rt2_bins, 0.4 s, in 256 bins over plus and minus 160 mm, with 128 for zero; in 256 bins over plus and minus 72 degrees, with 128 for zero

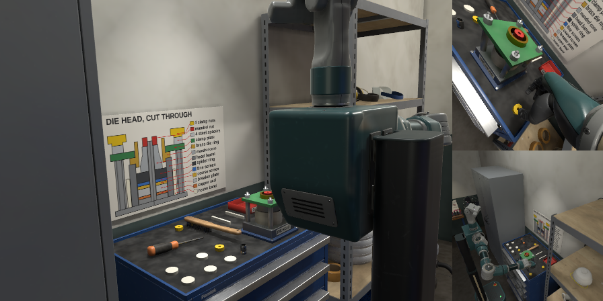R 406 -476 81, -1 3 -100, 91 42 0, 23, tips 15 20 124, 15 74 126, 6 43 74, -10 41 65, -22 39 59. Base. Camera -296 634 496, 69 -70 -16, -72 -70 -4

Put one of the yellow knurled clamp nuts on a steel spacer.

0 128 119 104 126 128 142 186 128 127 128 128 129 128 128 128 128 128 128 128 129 128 129 128 128 128
